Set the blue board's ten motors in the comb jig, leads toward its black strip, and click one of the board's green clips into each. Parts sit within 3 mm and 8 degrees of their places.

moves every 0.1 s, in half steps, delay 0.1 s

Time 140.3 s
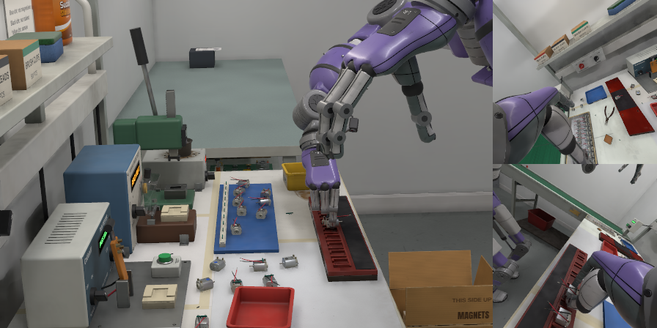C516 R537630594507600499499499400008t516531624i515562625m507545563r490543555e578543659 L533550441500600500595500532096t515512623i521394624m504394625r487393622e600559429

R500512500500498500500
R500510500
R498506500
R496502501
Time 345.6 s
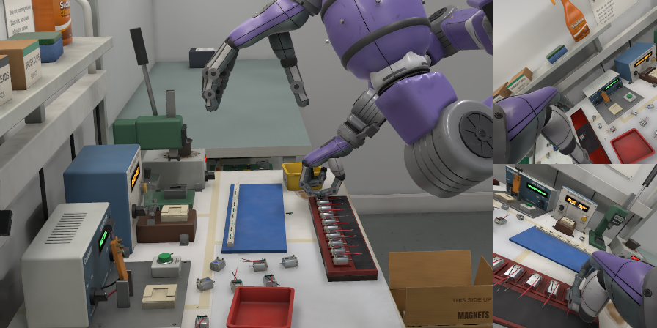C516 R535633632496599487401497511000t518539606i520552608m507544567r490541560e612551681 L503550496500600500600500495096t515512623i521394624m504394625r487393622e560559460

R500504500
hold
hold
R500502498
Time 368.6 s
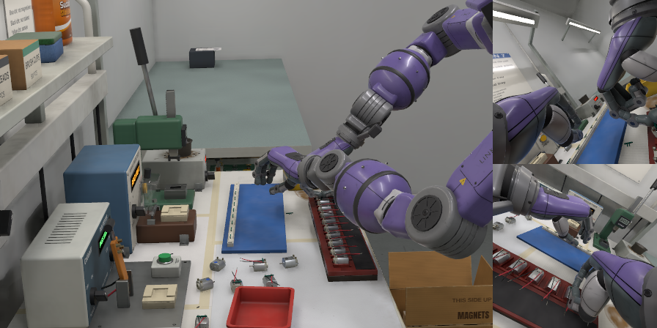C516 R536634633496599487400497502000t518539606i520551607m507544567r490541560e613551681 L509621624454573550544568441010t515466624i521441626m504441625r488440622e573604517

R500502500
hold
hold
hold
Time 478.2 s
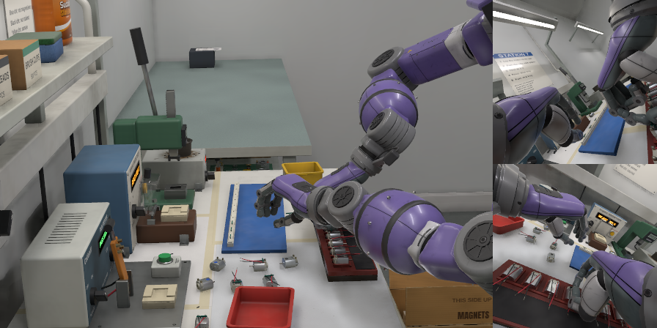C516 R536634585495599487401497513000t518540606i520552608m506544568r490542560e579571661 L510621576454573550544568441010t515466624i521441626m504441625r488440622e579599473

hold
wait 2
R500502502500498500500
R500502502500496500500
hold
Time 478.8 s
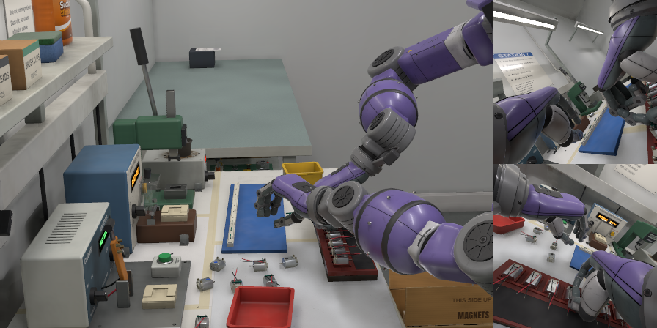C516 R536634585495599487401497512000t518540606i520552608m506544568r490542560e579571661 L510621576454573550544568441010t515466624i521441626m504441625r488440622e579599473

hold
hold
hold
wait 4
R498502502500498500500
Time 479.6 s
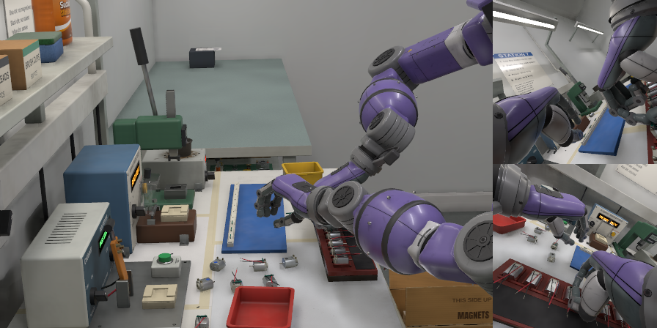C516 R536634585495599487401497511000t518540606i520552608m506544568r490542560e579571661 L510621576454573550544568441010t515466624i521441626m504441625r488440622e579599473

R498502500
hold
Ri500497498
hold
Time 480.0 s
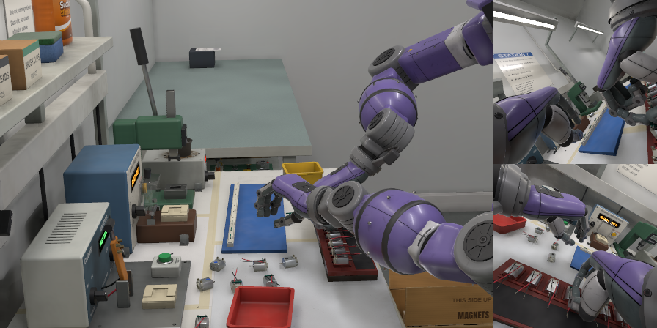C516 R536634585495599487401497510000t518540606i520552608m506544568r490542560e579571662 L510621576454573550544568441010t515466624i521441626m504441625r488440622e579599473

hold
hold
hold
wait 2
R500500500
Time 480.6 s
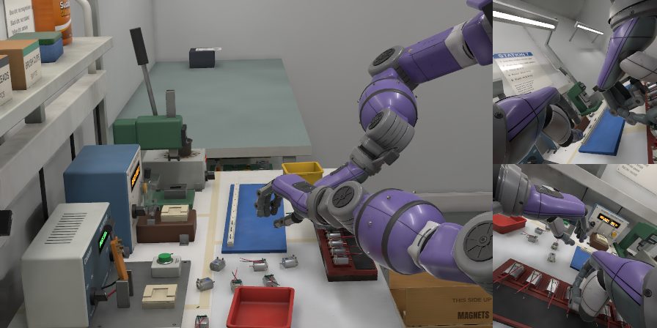C516 R536634585495599487401497510000t518540606i519552608m506544568r490542560e579571662 L510621576454573550544568441010t515466624i521441626m504441625r488440622e579599473

hold
R500498498
hold
hold
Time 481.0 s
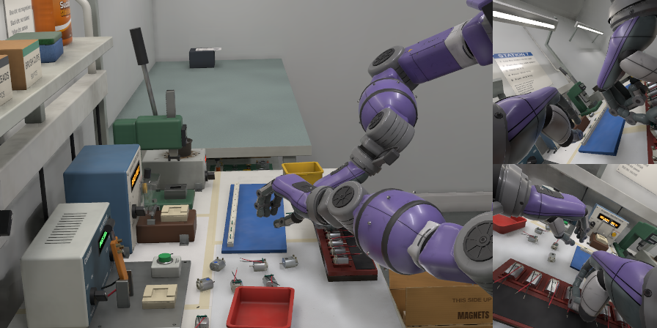C516 R536633585495599487401497510000t518540606i519552608m506544568r490542560e579571661 L510621576454573550544568441010t515466624i521441626m504441625r488440622e579599473

R500498500
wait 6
R500502500
hold
R500502500
hold
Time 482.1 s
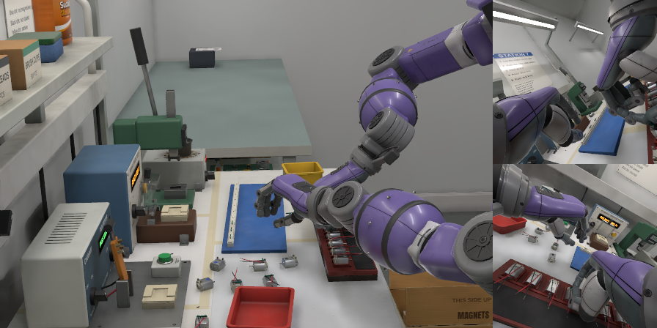C516 R536633585495599487401497510000t518540606i519552608m506544568r490542560e579571661 L510621576454573550544568441010t515466624i521441626m504441625r488440622e579599473

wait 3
R500502500
hold
hold
R500502502
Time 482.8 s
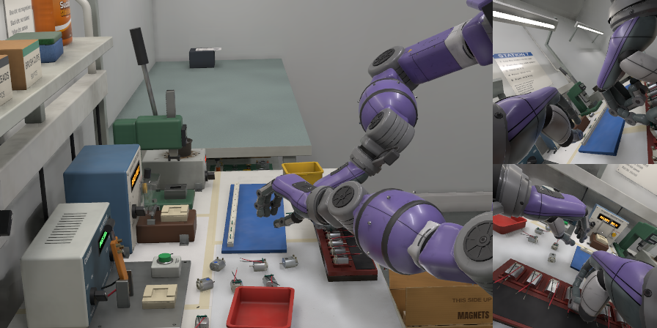C516 R536633585495599487401497510000t518540606i519552608m506544568r490542560e579571661 L510621576454573550544568441010t515466624i521441626m504441625r488440622e579599473

hold
hold
hold
hold
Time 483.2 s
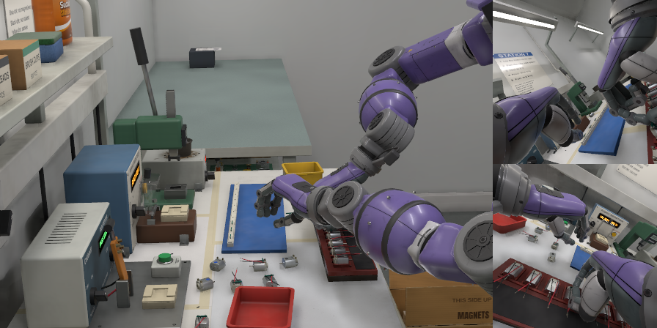C516 R536634585495599487401497510000t518540606i519552608m506544568r490542560e580571662 L510621576454573550544568441010t515466624i521441626m504441625r488440622e579599473

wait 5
R498502500
hold
R500500500
hold
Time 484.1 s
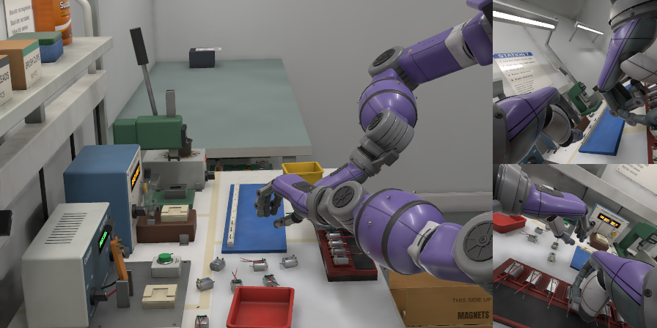C516 R536634585495599487401497510000t518540606i519552608m506544568r490542560e580571662 L510621576454573550544568441010t515466624i521441626m504441625r488440622e579599473

hold
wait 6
R502502500
hold
hold
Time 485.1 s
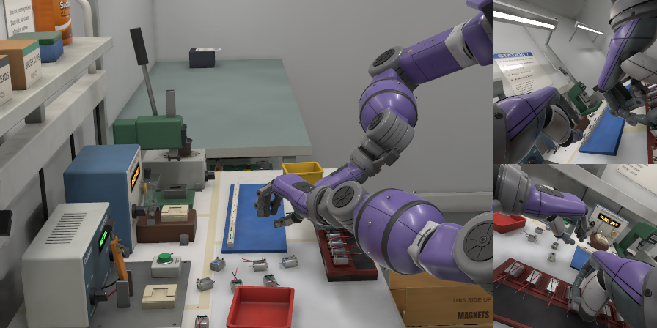C516 R536634585495599487401496510000t518540606i519552608m506544568r490542560e580571662 L510621576454573550544568441010t515466624i521441626m504441625r488440622e579599473

hold
hold
Rt500501500
Ri500499499
Rt500499500i500501500
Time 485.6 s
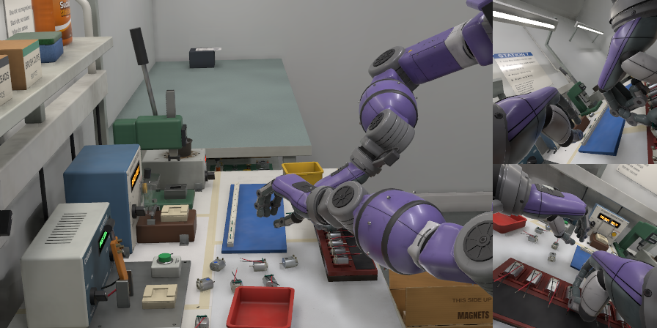C516 R536634585495599487401497510000t518540606i519552608m506544568r490542560e580571662 L510621576454573550544568441010t515466624i521441626m504441625r488440622e579599473

Rt500498500
Rt500497500i500502500
Rt500496500i500503500
Rt500495501i499504500
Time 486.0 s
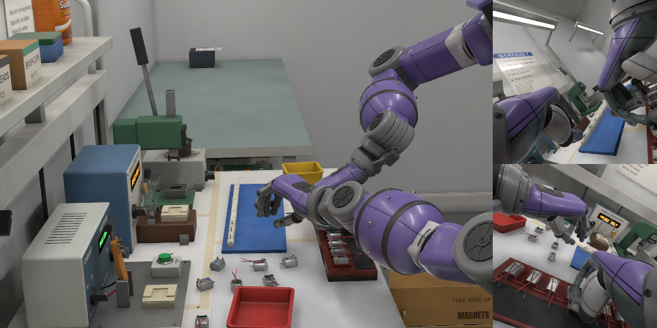C516 R536634585495599487401497510000t518538605i519554608m506544568r490542560e580571662 L510621576454573550544568441010t515466624i521441626m504441625r488440622e579599473

hold
Rt500497501
Rt500497501
R500500500
R500496500
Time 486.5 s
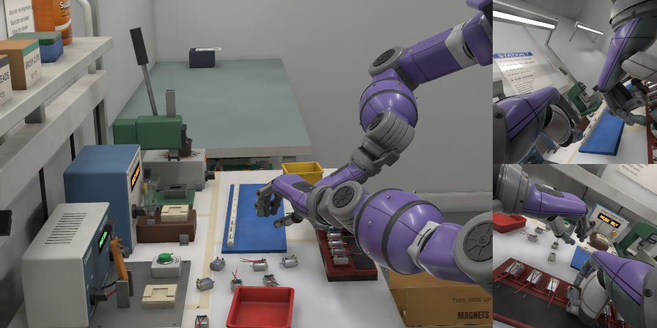C516 R536634585495599487401497510001t518535606i518557608m506544568r490542560e580571662 L510621576454573550544568441010t515466624i521441626m504441625r488440622e579599473

R498490500
R496490499t500500501i500501500m500500501r500500501
R494494499t500502500m500499503r500499503
R488498500i500501500m500499504r500499504
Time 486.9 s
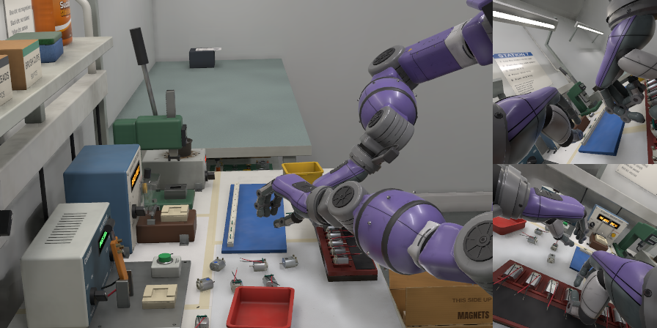C516 R536633585495599487401497510003t518533607i518558608m506544568r490542561e579571662 L510621576454573550544568441010t515466624i521441626m504441625r488440622e579599473

R482500501r500499504
R486504500m500500502
R494508499m500500502r500500502
R500510500m500500502r500500501
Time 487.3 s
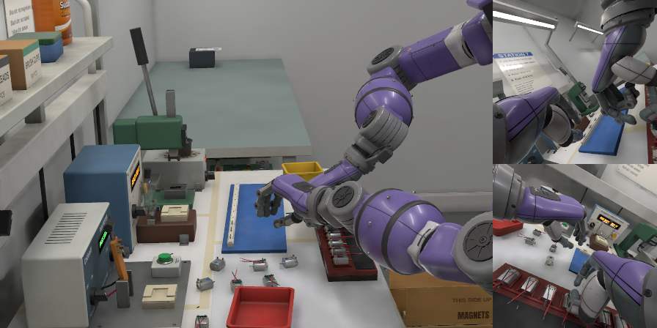C516 R533633585495599487401497510001t518535606i518559608m506543572r490540565e579570661 L510621576454573550544568441010t515466624i521441626m504441625r488440622e579599473

R500508500
hold
hold
R500500502 L500500498
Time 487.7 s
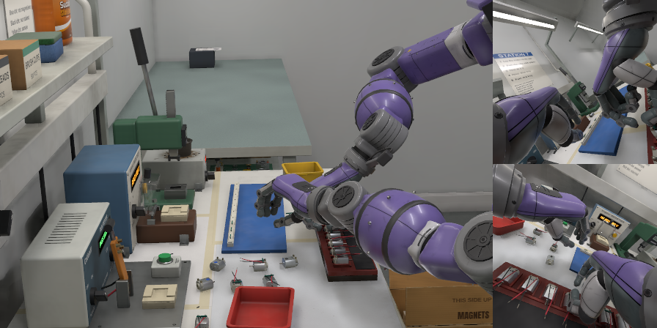C516 R533634585495599487401497510000t518536606i518559608m506543574r490540566e579571661 L510621576454573550544568441010t515466624i521441626m504441625r488440622e579599473

R500494502 L499500496
R500486500 L501500492
R498478500 L500500488
R483472509 L500500486
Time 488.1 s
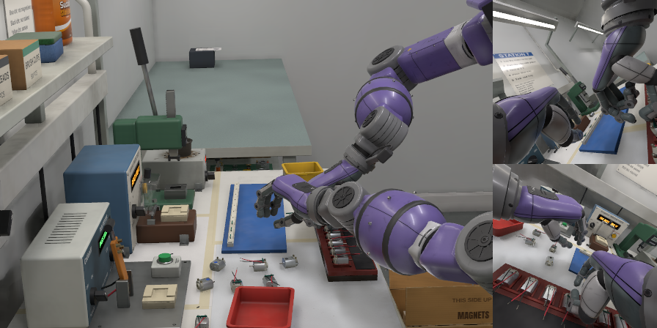C516 R533631585495599487401497510000t518535606i518559608m506543574r490540566e579570661 L510621575454573550544568441010t515466624i521441626m504441625r488440622e580598471

R463470521e495468509 L500500486
R430476539500502500500e496464511 L500502488
R400482556e495464509 L500502486
R385490565500502500500e493472505 L500502486
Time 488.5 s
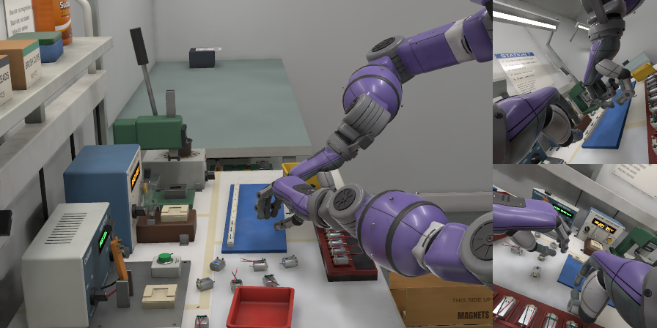C516 R520627592496599488401497511000t518535606i518559608m506543574r490540566e578563663 L510621572454573550544568441010t515466624i521441626m504441625r488440622e581597469

R382496565500502500500e485478497 L500500486
R383510563500502500500e477490486 L502500487
R387520562500502502500e472498479 L502500486
R413534550500502502500e475508476 L500500486
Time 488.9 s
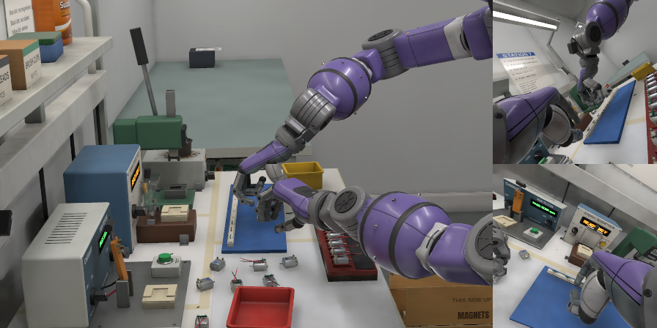C516 R498627604496599488401497512000t518535606i518559608m506543574r490540566e575560662 L510621569454573550544568441010t515466624i521441626m504441625r488440622e581596468

R445542532500502502500e482516477 L500500488
R474540515 L501498492
R492532503 L501502494
R500518500
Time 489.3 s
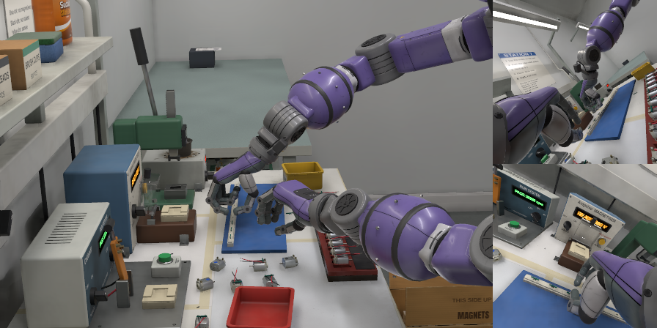C516 R488635610495599488401497513000t518535606i518559608m506543574r490540566e571563657 L510621567454573551544568441010t515466624i521441626m504441625r488440622e582595465

L500500498
hold
hold
R502508500
R502514500
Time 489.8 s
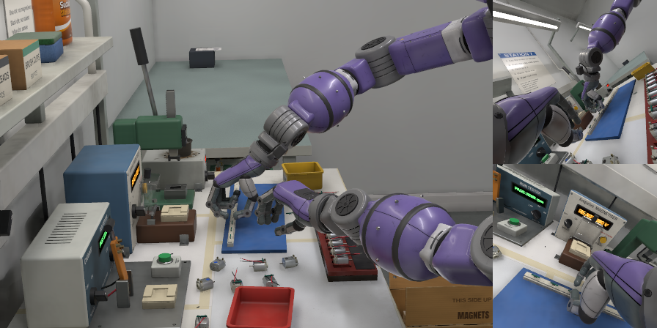C516 R488636610495599488401496513000t518535606i518559608m506543574r490540566e571564657 L510621567454573550544568441010t515466624i521441626m504441625r488440622e582595465

R500512500
R498508500
hold
hold
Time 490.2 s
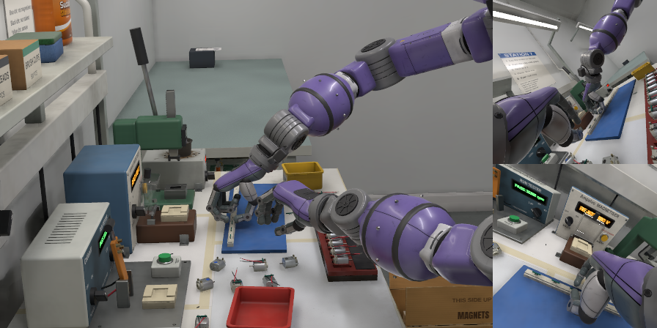C516 R488638610495599488401496513000t518535606i518559608m506543574r490540566e571565657 L510621567454573550544568441010t515466624i521441626m504441625r488440622e582595465

hold
Rt500504500i501495500
hold
Ri500495500
Rt500502500i500496500
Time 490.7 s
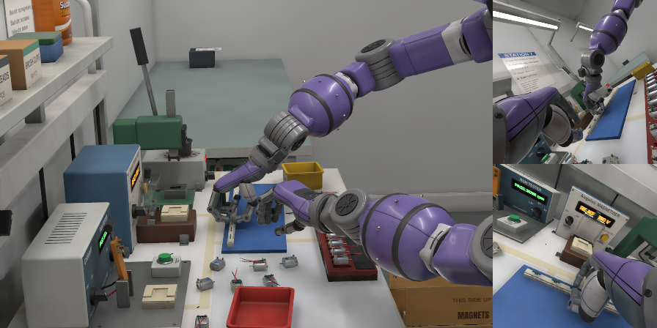C516 R488638610495599488401496513000t518538606i519555608m506543574r490540566e571565657 L510621567454573550544568441010t515466624i521441626m504441625r488440622e582595465

Rt500503500
Rt500504500i500499500
Rt500501499i500498499
Rt500501498i501497498m500500498r500500497
